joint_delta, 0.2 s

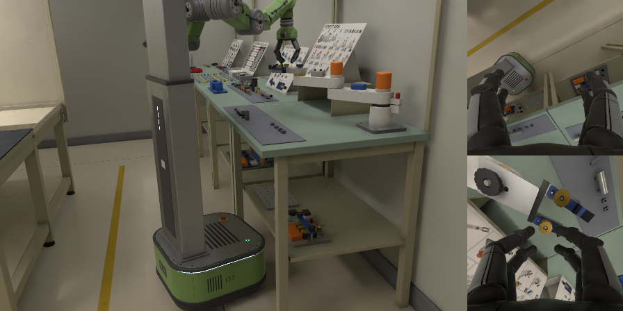R joints -27 -18 75 55 130 136 22, 456 3 1028, 6 6 -100, -70 72 0, 31, tips 18 -23 146, 18 23 147, -18 23 146, -18 -23 146. L joints 100 -18 47 89 105 165 -128, 22 539 992, 0 0 -100, 68 73 0, 126, tips 18 74 147, 18 -74 147, -18 -74 147, -18 74 147. Torso joints 836. Base. Camera -643 -1604 1196, 42 85 -30, 89 -46 -4

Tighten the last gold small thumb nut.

R503488523474529483315501t500500500i500501500m500500500r500500500 B500500500
